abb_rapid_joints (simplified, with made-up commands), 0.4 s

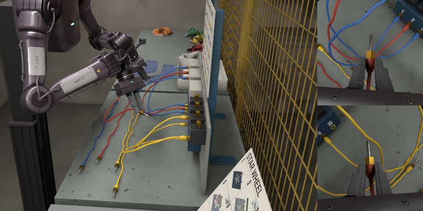R joints 1 29 -32 125 -31 -104 109, 412 -182 194, 41 -36 -84, -67 -74 -1, 14. L joints 14 34 -53 126 -4 -107 96, 404 136 211, 43 33 -84, 61 -79 0, 14. Torso joints 925. Base. Camera 546 -1401 771, -4 91 -42, 100 6 2
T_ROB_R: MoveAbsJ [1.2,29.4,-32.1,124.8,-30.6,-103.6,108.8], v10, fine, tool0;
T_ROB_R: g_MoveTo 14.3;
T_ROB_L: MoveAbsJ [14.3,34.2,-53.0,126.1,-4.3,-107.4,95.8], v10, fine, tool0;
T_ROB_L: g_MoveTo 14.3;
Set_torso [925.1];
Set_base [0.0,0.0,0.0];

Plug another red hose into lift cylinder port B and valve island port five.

T_ROB_R: MoveAbsJ [15.2,24.4,-44.7,112.1,-34.6,-95.0,107.1], v300, fine, tool0;
T_ROB_R: g_MoveTo 0.2;
T_ROB_L: MoveAbsJ [11.1,30.4,-43.3,122.7,-7.3,-95.5,75.3], v150, fine, tool0;
T_ROB_L: g_MoveTo 0.0;
Set_base [0.2,0.0,0.0];
